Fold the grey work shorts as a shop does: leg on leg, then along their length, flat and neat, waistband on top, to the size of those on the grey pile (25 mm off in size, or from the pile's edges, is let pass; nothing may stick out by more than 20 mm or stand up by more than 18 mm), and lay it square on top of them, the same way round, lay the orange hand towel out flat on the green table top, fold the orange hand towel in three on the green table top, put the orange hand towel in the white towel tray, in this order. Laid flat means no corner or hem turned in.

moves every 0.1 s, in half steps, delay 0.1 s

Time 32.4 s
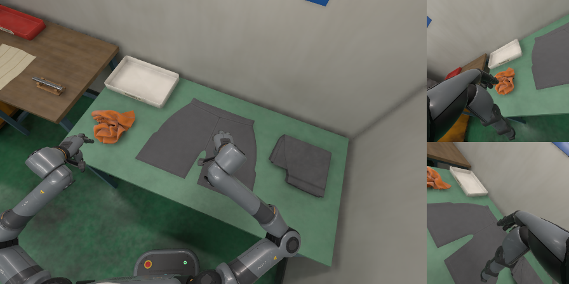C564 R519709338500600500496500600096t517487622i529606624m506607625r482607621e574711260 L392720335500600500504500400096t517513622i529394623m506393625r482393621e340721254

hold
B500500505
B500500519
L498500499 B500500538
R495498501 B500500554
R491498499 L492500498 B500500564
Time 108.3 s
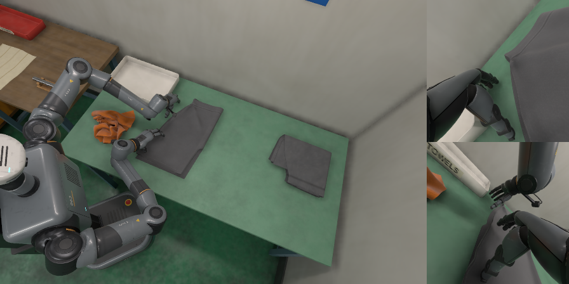C564 R438786382527595514554473579096t517487622i529606623m506607625r482607621e459740278 L460788438489599508456502410096t516513622i529394623m506393625r482393621e373697419

hold
R498500499
R496500495
R496500491
R494500490
R494500490
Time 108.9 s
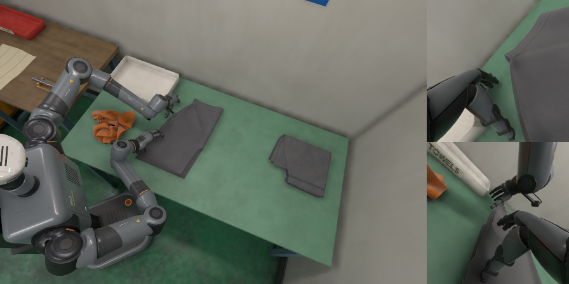C564 R437786381527595514554473580096t517487622i529606623m506607625r482607621e459740277 L460788438489599508456502410096t516513622i529394623m506393625r482393621e373697419

R495500488
R495500488
R494500490e505496499
R495500493497500501500
R495500493
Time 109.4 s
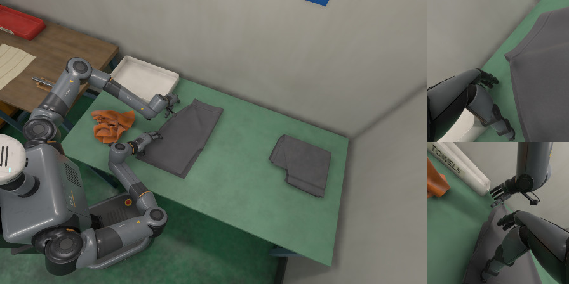C564 R436786378527595513554473580096t517487622i529606623m506607625r482607621e460740276 L460788438489599508456502410096t516513622i529394623m506393625r482393621e373698419

R496500495500500500500
R499500497
hold
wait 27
R500502500
hold
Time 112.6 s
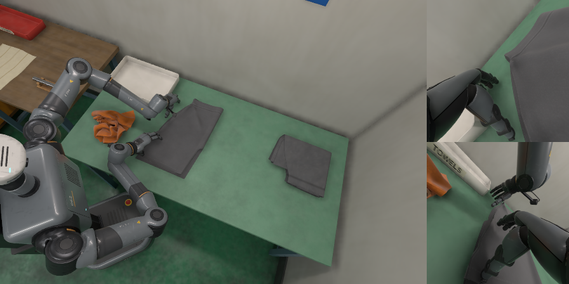C564 R436786378527595513554473580096t517487622i529606623m506607625r482607621e460740276 L460788438489599508456502410096t516513622i529394623m506393625r482393621e373698419

hold
hold
R500502500t499500500
hold
R498502496
R497500494
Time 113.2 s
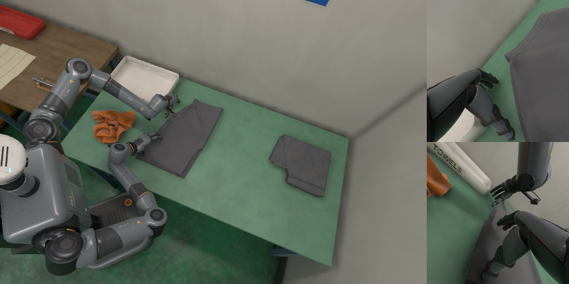C564 R436786377527595513554474580096t517487622i529606623m506607625r482607621e460741276 L460788438489599508456502410096t516513622i529394623m506393625r482393621e373698419

R498500492
R498502492
R496502491
R496500491t500499500
R498500492
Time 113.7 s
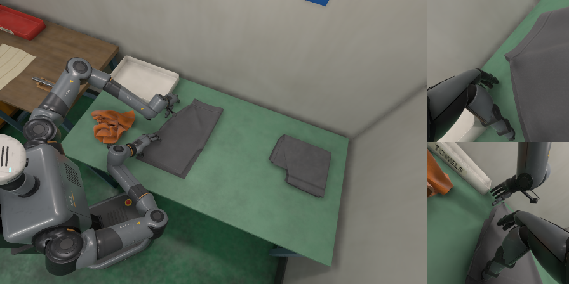C564 R435786375527595513554474580096t516488622i529606623m506607625r482607621e460741275 L460788438489599508456502410096t516513622i529394623m506393625r482393621e373698419

R500500493
Rt501498499
hold
R498500499
hold
hold
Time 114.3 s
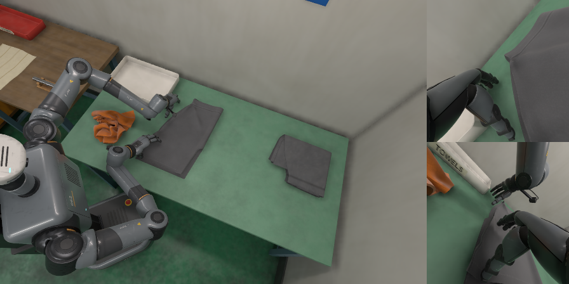C564 R434786374527595513554474580096t517486621i529606623m506607625r482607621e460741274 L460788438489599508456502410096t516513622i529394623m506393625r482393621e373698419

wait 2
Rt500498499
Rt500497499
Rt500496498
Rt500496498
Rt500496498
hold
Rt500503502
Rt500506503
hold
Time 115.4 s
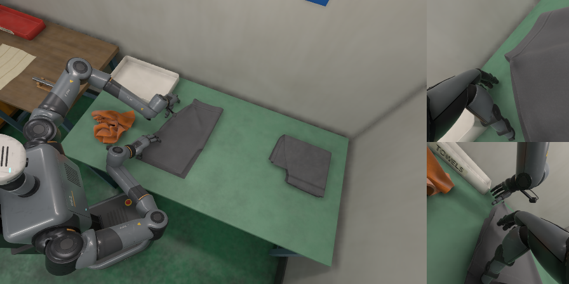C564 R434786374527595513554474580096t517483620i529606623m506607625r482607621e460741274 L460788438489599508456502410096t516513622i529394623m506393625r482393621e373698419

Rt500503501
hold
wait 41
R500496500t500509502i499492502m500497500r500497500 L500496500t500497501i499508502m500503500r500503500
R500492500t500515502i499486502m500491500r501492500 L500490500t500492502i499513502m500508500r501508500
R500488500t500517501i499485501m500488500r501489500 L500488500t500489502i499515501m500512500r501512500
